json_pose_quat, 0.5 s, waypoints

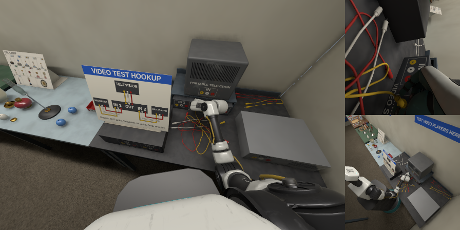R 559 -251 49, 53 -24 -81, 41 91 0, 11, tips 15 28 124, 15 66 125, 7 43 73, -10 41 65, -22 40 58. Base. Head -9 52. Camera 78 -15 661, 59 -9 -80, -15 -99 0
{"arm": {"position": [0.559, -0.251, 0.049], "rotation": [0.298, 0.199, 0.931, -0.064], "gripper": 0.011, "thumb": [0.015, 0.028, 0.124], "index": [0.015, 0.066, 0.125], "middle": [0.007, 0.043, 0.073], "ring": [-0.010, 0.041, 0.065], "little": [-0.022, 0.040, 0.058]}, "base": [0.000, 0.000, 0.000], "head": [-0.151, 0.900]}

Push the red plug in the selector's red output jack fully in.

{"arm": {"position": [0.553, -0.250, 0.069], "middle": [0.007, 0.044, 0.075], "ring": [-0.010, 0.040, 0.065], "little": [-0.021, 0.040, 0.059]}}
